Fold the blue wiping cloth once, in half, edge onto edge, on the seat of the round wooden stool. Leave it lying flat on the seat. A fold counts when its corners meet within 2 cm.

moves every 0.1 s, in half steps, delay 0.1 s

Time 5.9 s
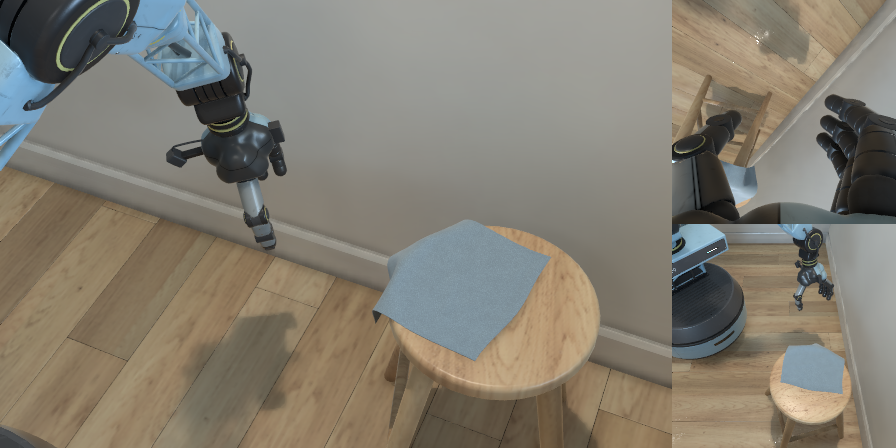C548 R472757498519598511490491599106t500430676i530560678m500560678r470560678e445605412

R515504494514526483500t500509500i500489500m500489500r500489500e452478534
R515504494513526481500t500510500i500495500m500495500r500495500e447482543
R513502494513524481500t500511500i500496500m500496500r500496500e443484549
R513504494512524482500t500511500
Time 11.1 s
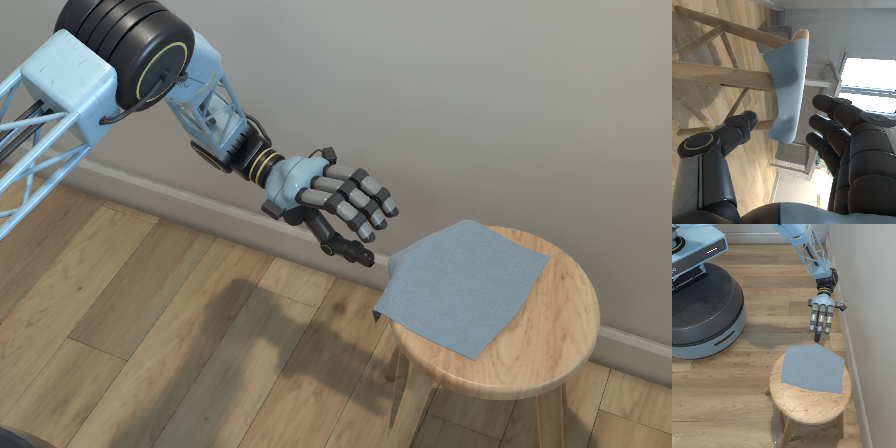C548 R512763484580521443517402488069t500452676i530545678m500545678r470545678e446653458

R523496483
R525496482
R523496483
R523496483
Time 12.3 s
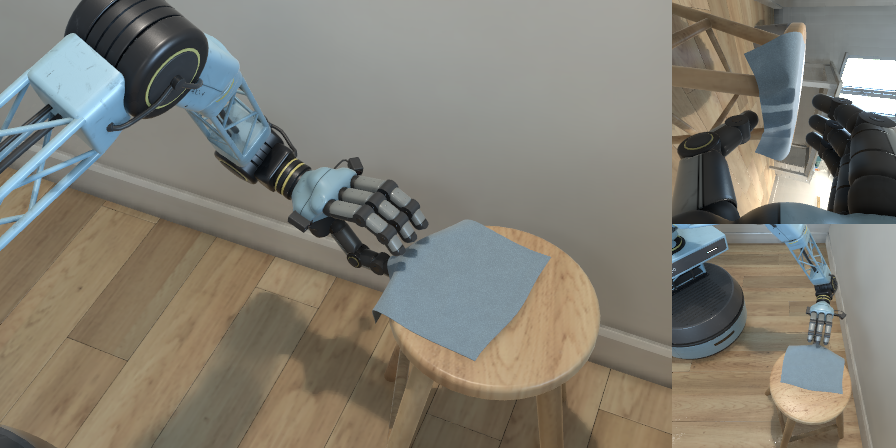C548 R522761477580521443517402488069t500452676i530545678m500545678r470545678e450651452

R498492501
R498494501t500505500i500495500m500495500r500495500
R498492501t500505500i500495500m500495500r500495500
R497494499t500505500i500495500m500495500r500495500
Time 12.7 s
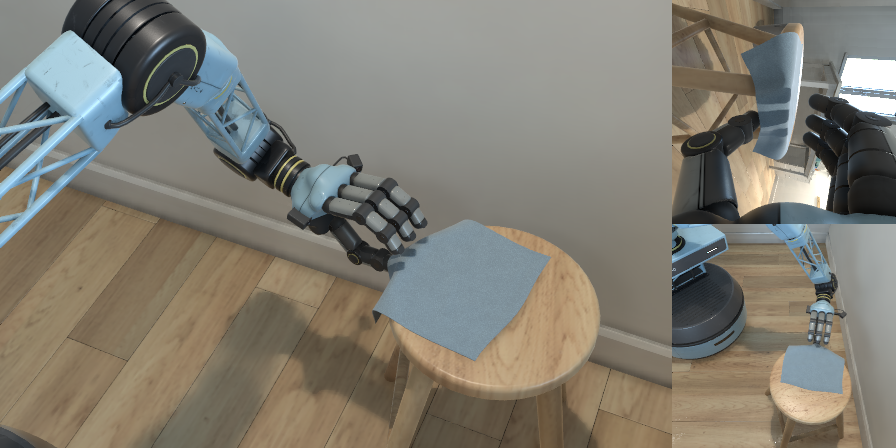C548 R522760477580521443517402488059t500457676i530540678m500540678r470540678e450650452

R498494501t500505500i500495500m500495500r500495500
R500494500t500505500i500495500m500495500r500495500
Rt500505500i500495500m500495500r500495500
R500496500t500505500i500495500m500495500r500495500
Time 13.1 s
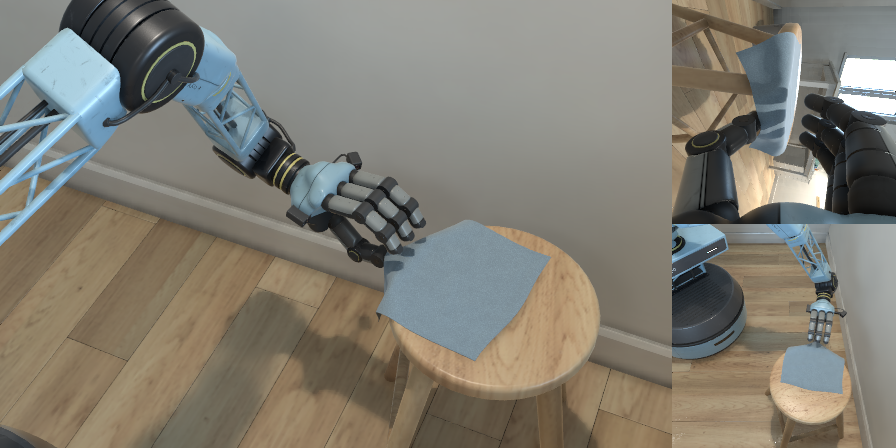C548 R521758477580521443517402488048t500462676i530534678m500534678r470534678e449649452

Rt500505500i500495500m500495500r500495500
Rt500505500i500495500m500495500r500495500
R499500498t500505500i500495500m500495500r500495500
Rt500505500i500495500m500495500r500495500
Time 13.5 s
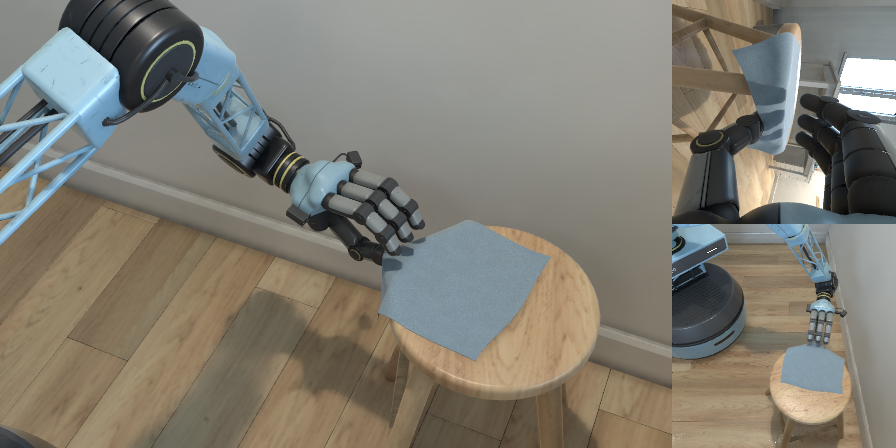C548 R521758477580521443517402488037t500468676i530528678m500528678r470528678e449649452

Rt500505500i500495500m500495500r500495500
Rt500505500i500495500m500495500r500495500
Rt500505500i500495500m500495500r500495500
Rt500505500i500495500m500495500r500495500
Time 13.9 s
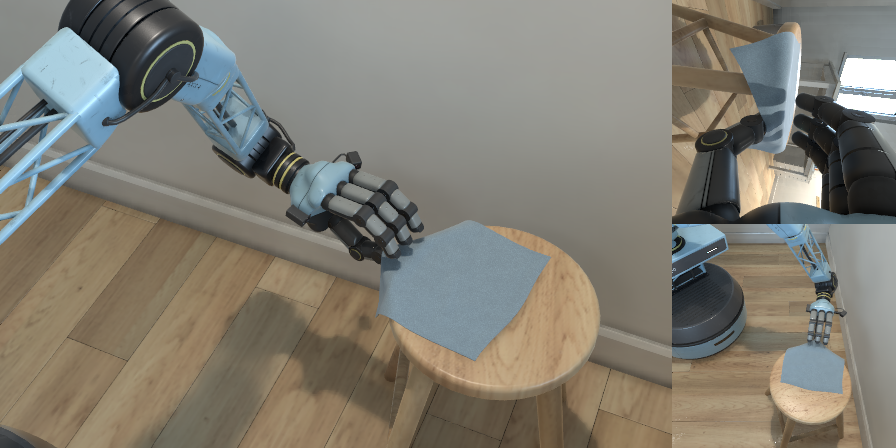C548 R521758477580521443517402488027t500473676i530523678m500523678r470523678e449649452

Rt500505500i500495500m500495500r500495500
Rt500505500i500495500m500495500r500495500
Rt500505500i500495500m500495500r500495500
Rt500505500i500495500m500495500r500495500
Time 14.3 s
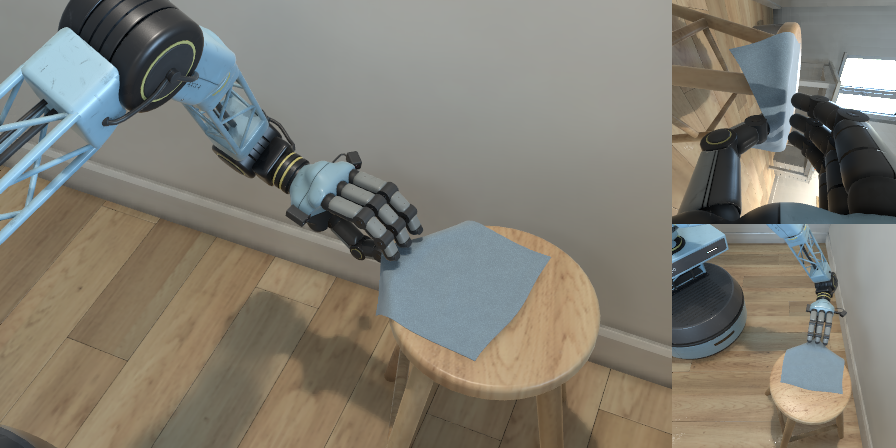C548 R521758477580521443517402488016t500478676i530518678m500518678r470518678e449649452

Rt500505500i500495500m500495500r500495500
Rt500505500i500495500m500495500r500495500
Rt500505500i500495500m500495500r500495500
Rt500505500i500495500m500495500r500495500
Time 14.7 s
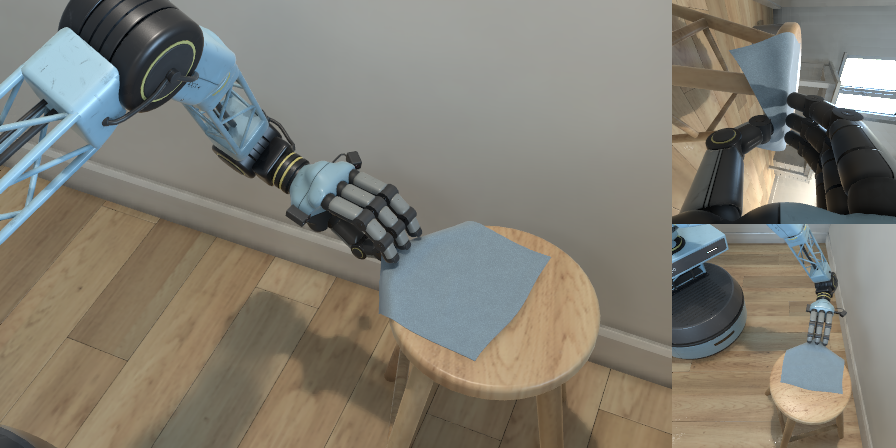C548 R521758477580521443517402488004t500484676i530511678m500511678r470511678e449649452

Rt500505500i500495500m500495500r500495500
Rt500505500i500495500m500495500r500495500
Rt500506500i500495500m500493500r500495500
Rt500502499i500499500m500497499r500499500
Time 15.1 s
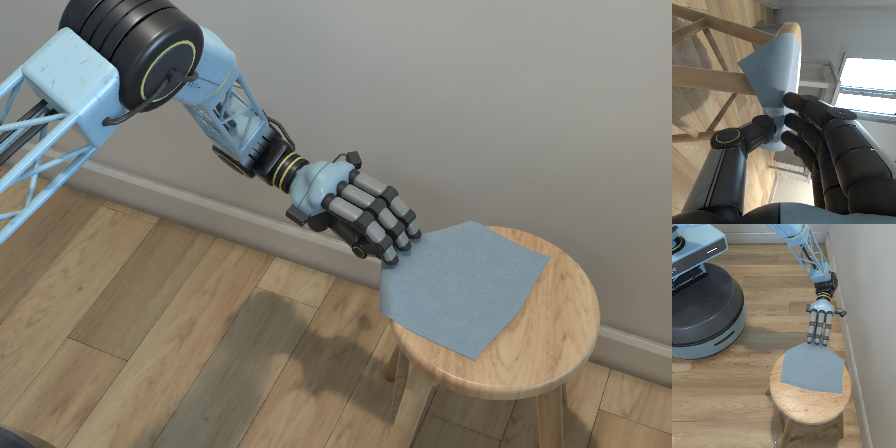C548 R521758477580521443517402488000t500487677i530506678m500509680r470506678e449649452

Rt500513494i500494497m500491496r500494497
Rt500523488i500489495m500485493r500489495
Rt500529485i500486494m500481492r500486494
Rm500480491
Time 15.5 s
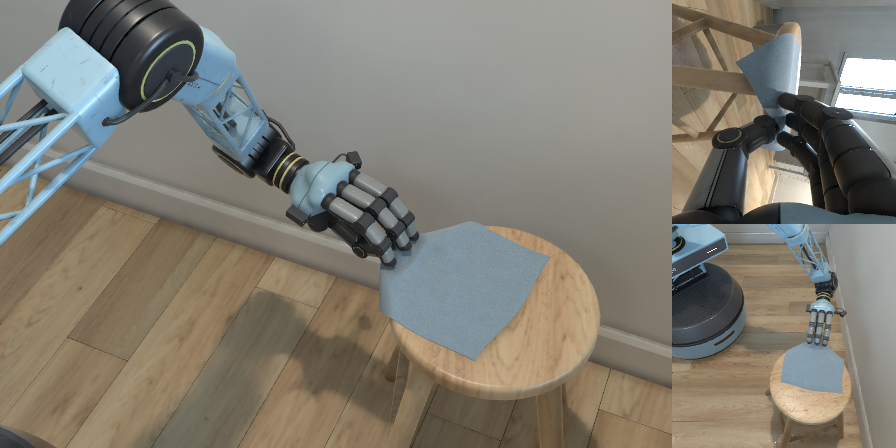C548 R521758477580521443517402488000t500490676i530498675m500511680r470498675e449649452

Ri500495497r500495497
hold
hold
hold
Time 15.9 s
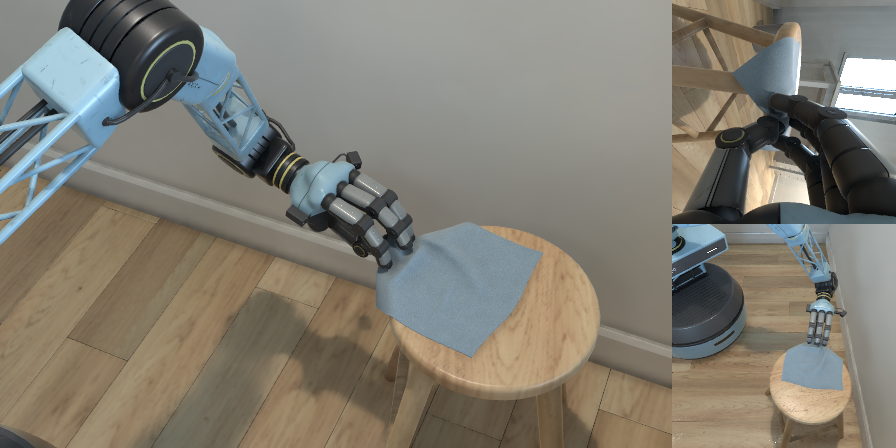C548 R521758477580521443517402488000t500494675i530491672m500514681r470491672e449649452

hold
hold
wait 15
Ri500508502r500508502
hold
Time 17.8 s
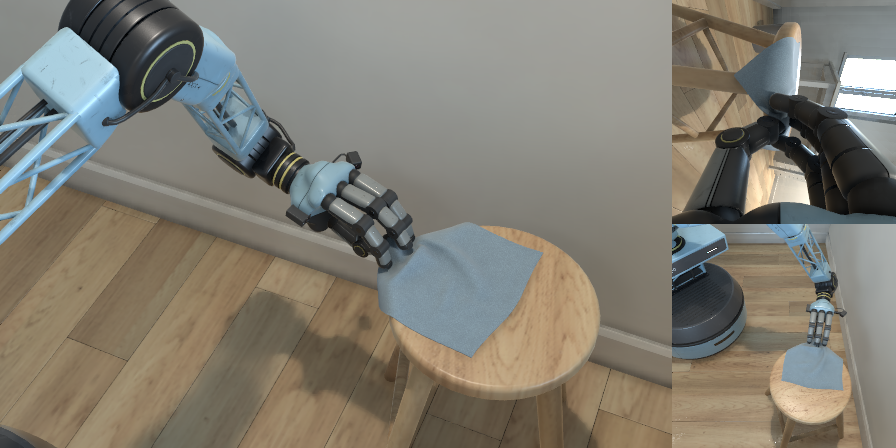C548 R521758477580521443517402488000t500494675i530491672m500514681r470491671e449649452

Ri500508502r500508502
Ri500509502r500509502
Ri500510502r500510502
Ri500510502r500510502
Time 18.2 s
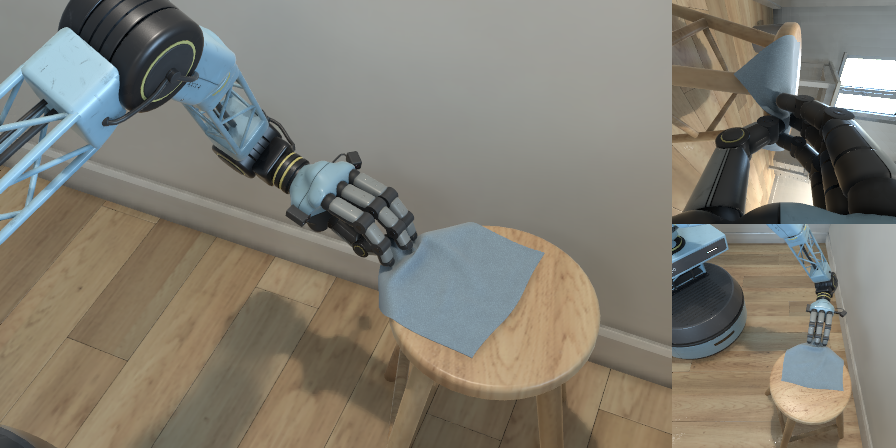C548 R521758477580521443517402488000t500494675i530499674m500514681r470499673e449649452

Ri500511503r500511503
Ri500511503r500511503
Ri500510502r500510502
hold
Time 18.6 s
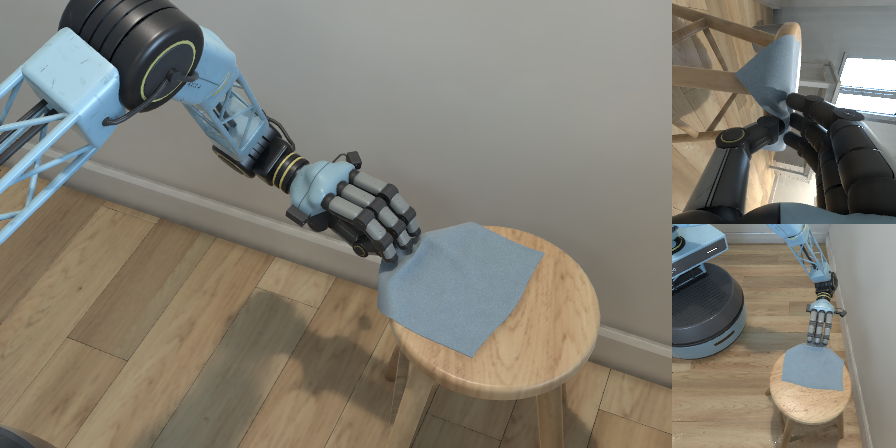C548 R521758477580521443517402488000t500494675i530512677m500514681r470512677e449649452

hold
hold
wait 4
R500494500
R502490499502500504500
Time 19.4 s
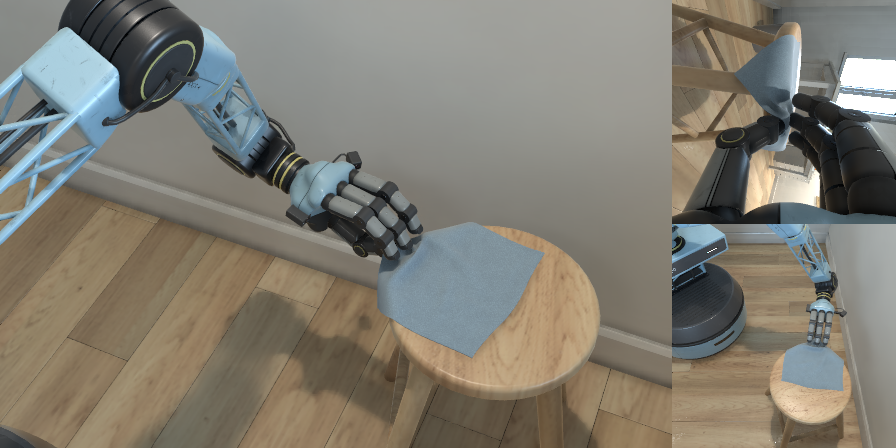C548 R521758477580521443517402488000t500494675i530519678m500514681r470519678e449649452

R504486498504500505500
R505482496505500507500e508474474
R507478495507500510500
R510474493510500513500
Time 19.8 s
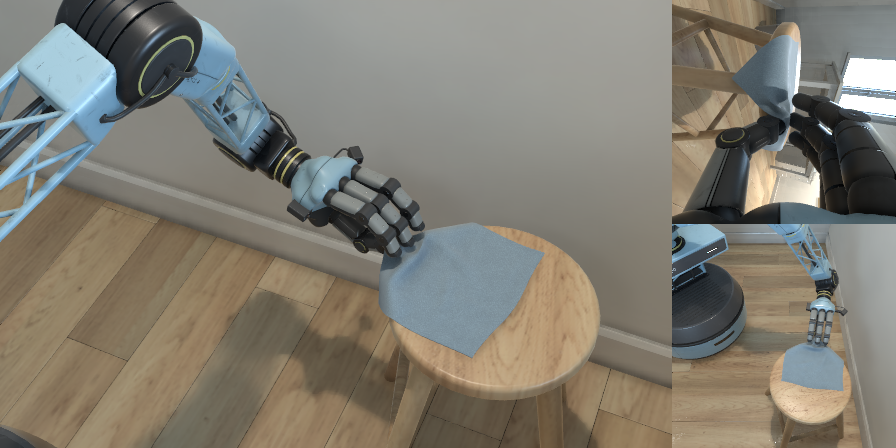C548 R522756477579525444520403486000t500494675i530519678m500514681r470519678e450645449

R510472493511500515500
R512472492512500517500
R512472492513500518500
R512472492515500520500
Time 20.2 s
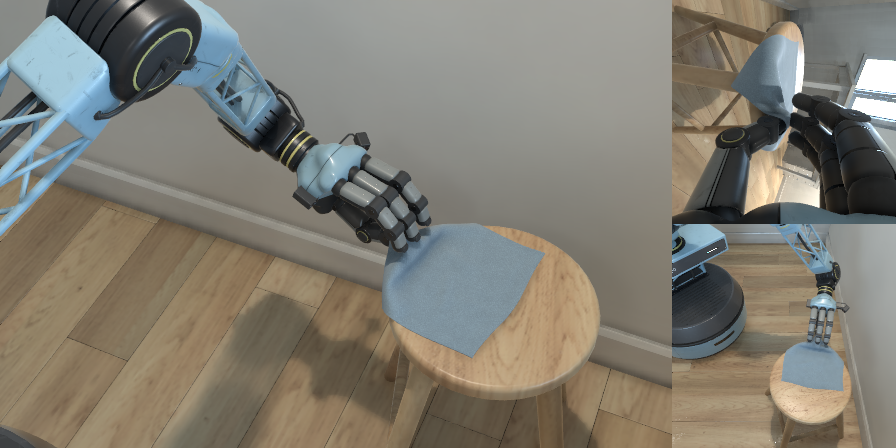C548 R524750475576537446530407479000t500494675i530519678m500514681r470519678e452636441

R513474490516500521500
R515474489517500523500
R515474489518500525500
R517474488518500525500e517464429
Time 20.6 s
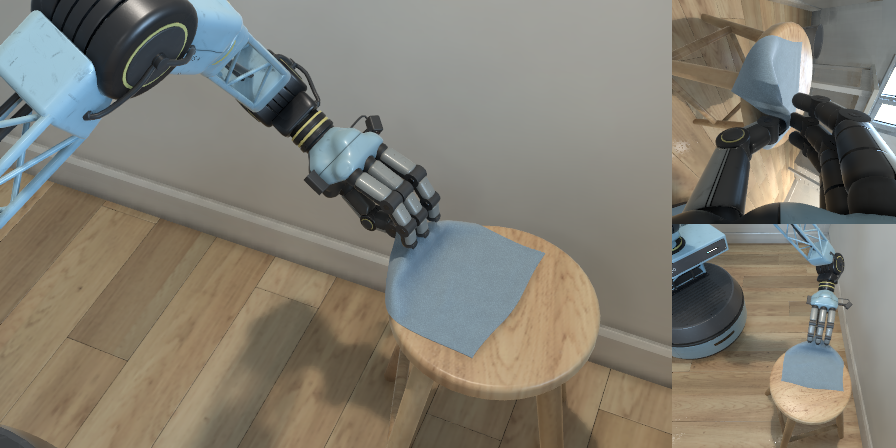C548 R526745474569553451543415469000t500494675i530519678m500514681r470519678e453626430

R517478488518500527500
R517480488518500527500
R517480488518500525500
R518482487518500525500
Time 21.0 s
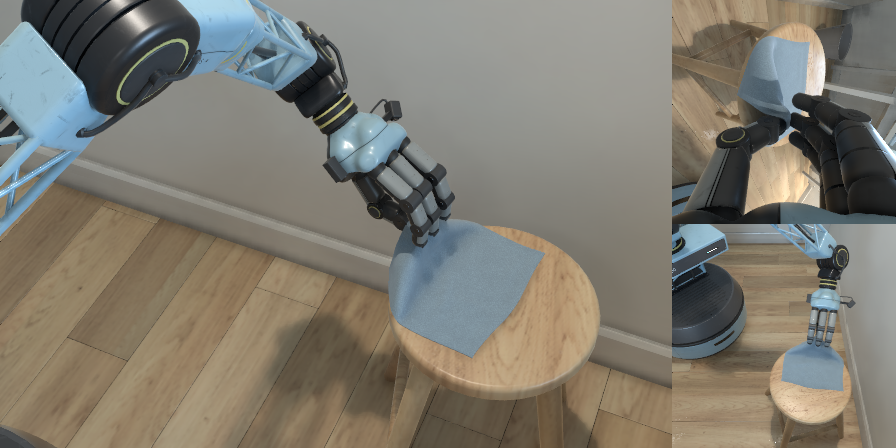C548 R529741472558571459558429459000t500495675i530519678m500515681r470519678e456619416

R520486485518500527500
R521486484518500527500m500475490
R520486487518500525500
R520488487518500525500
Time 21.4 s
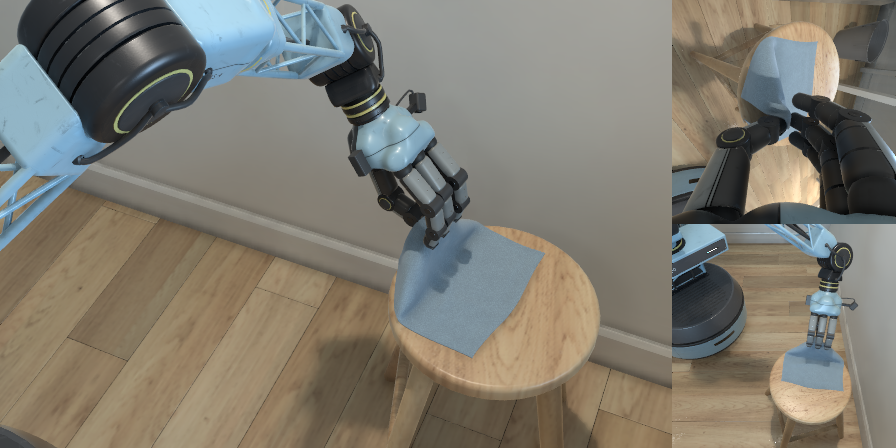C548 R533738469543585469569447451000t500495675i530519678m500515681r470519678e459617403

R518492487516500521500e526512445
R517494488514500518500e525514452
R511496491510500513500
R509496491507500510500
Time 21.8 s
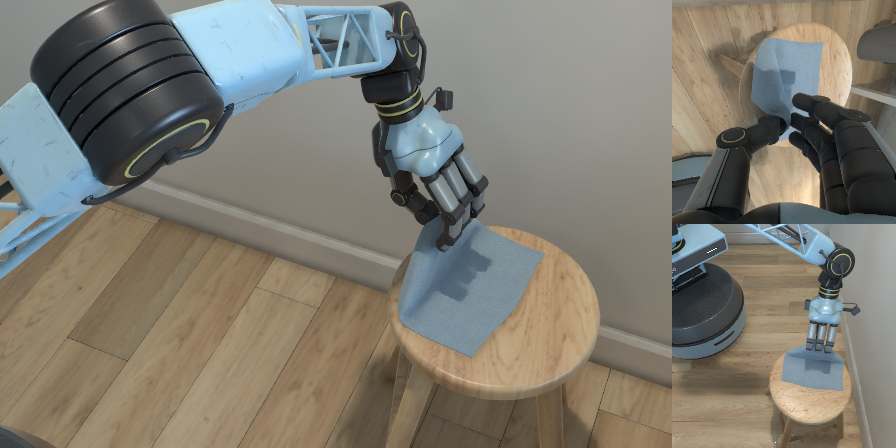C548 R536736467530593479576464447000t500495675i530519678m500515681r470519678e464618392

hold
hold
hold
hold
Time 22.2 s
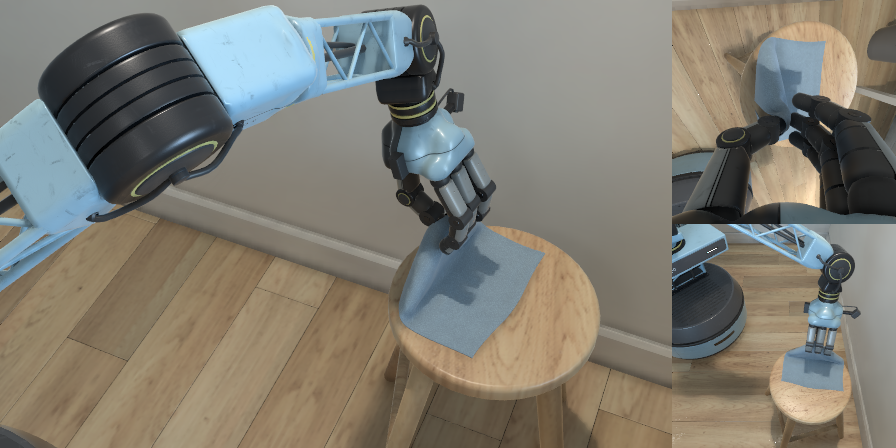C548 R537736466525595482578469446000t500495675i530519678m500515681r470519678e466619389

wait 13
R504500498503500503500
R508500494506500508500
R513500490508502514500
R517502490512502517500
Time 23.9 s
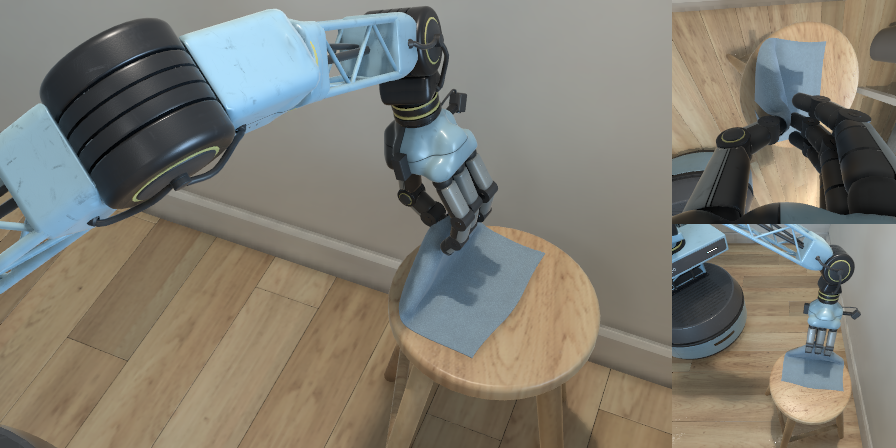C548 R538736466524596483578471445000t500495675i530519678m500515681r470519678e466620388

R520502487515500520500
R521504484516500521500
R523508483517500523500
R523510483516500521500e532552459
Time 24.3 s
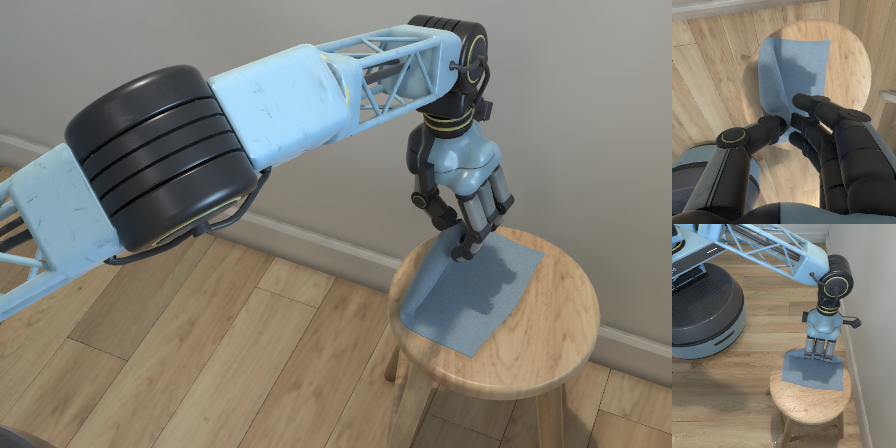C548 R542736463510599493581488443000t500495674i530519678m500515681r470519678e471626381

R523510483515500520500
R521510484513500518500
R520512487513500518500
R518514487512500517500
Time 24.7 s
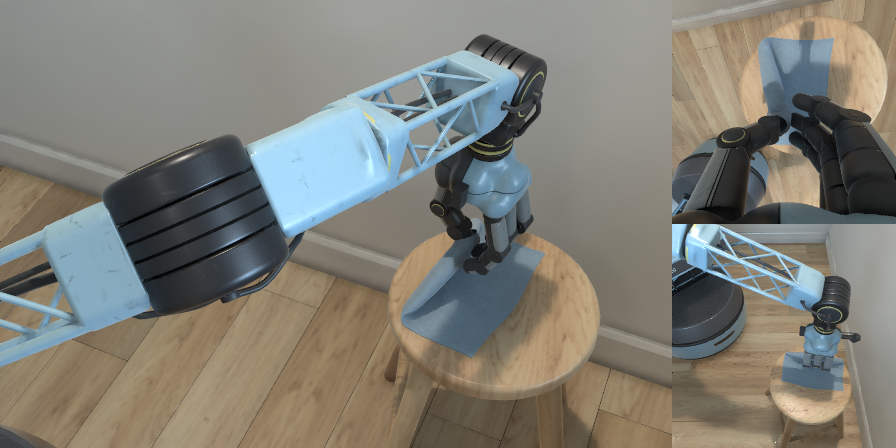C548 R546738460495600503581506442000t500495674i530519678m500515681r470519678e477636373

R520514487511500515500
R518516487510500513500
R518520487508500514500
R517522488508500512500
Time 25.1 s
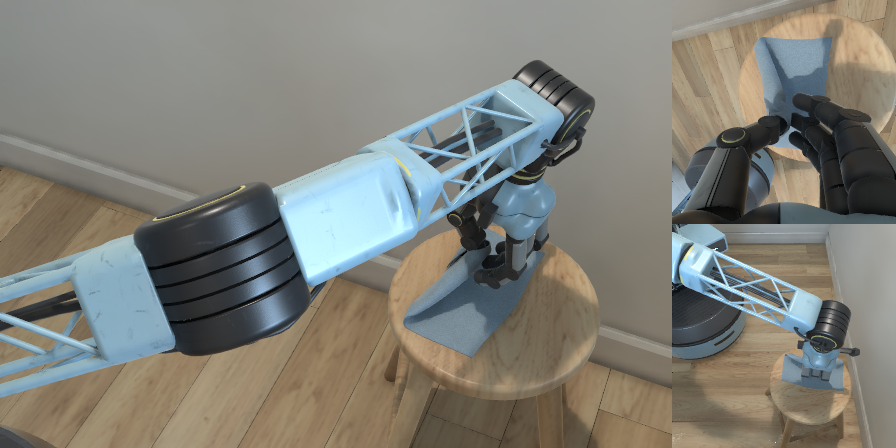C548 R550741457484598511580520443000t500495674i530519678m500515681r470519678e482646370

R515524489508500512500
R515524489509500509500
R514522492506500508500
R512518492505500507500
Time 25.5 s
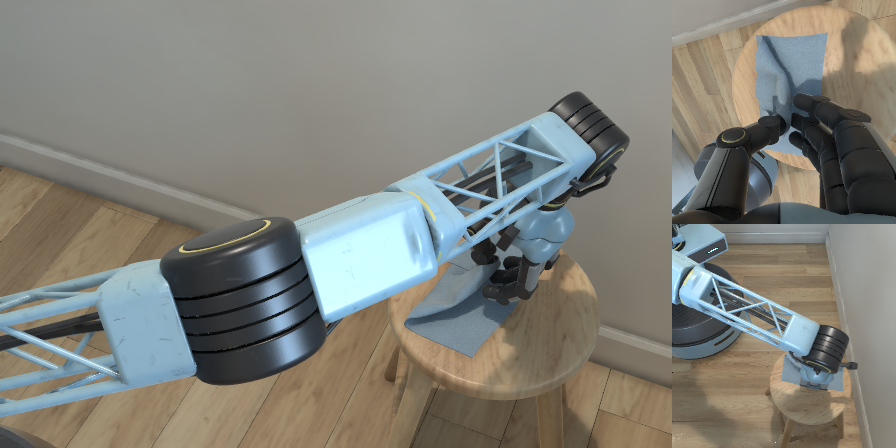C548 R553746455475595517578530445000t500495674i530519678m500515681r470519678e485655369

R508514494
R507512495501500502500
hold
hold
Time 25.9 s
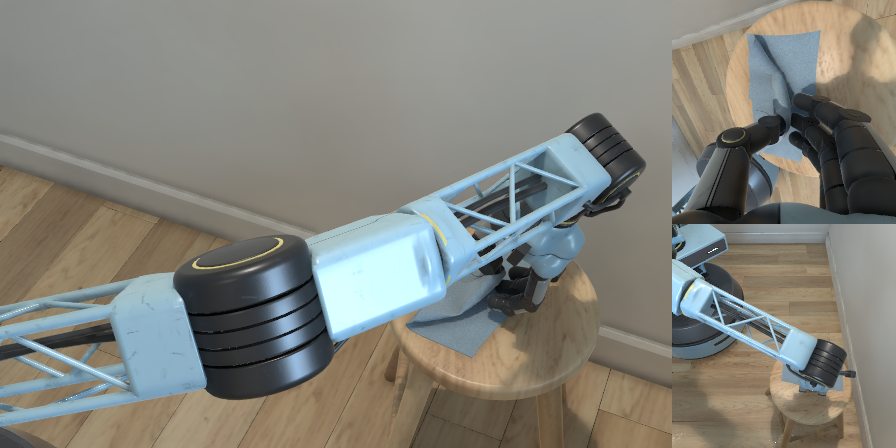C548 R555749454472594519577534446000t500495674i530519678m500515681r470519678e486659370

hold
hold
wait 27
Ri500509500m500506499r500509500
Ri500510501r500510501
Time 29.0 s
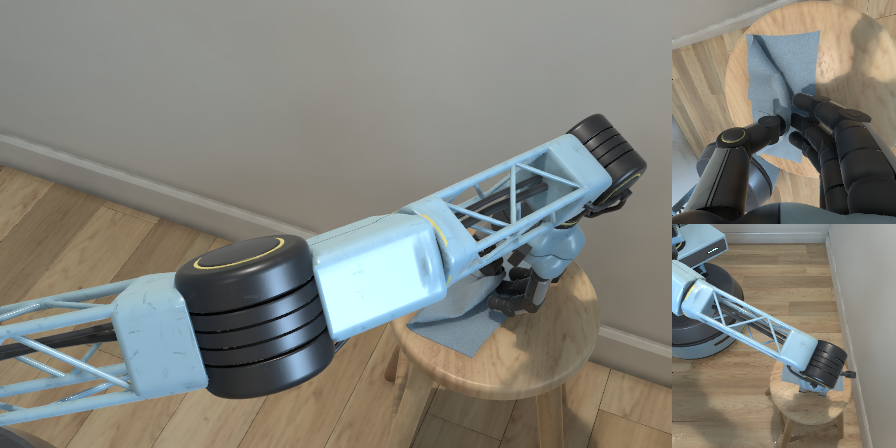C548 R555749454472594519577534446000t500495674i530519678m500515681r470519678e486659370

Ri500511501m500506499r500511501
Ri500511501m500506499r500511501
Ri500511500m500506498r500511500
Ri500511500m500506498r500511500
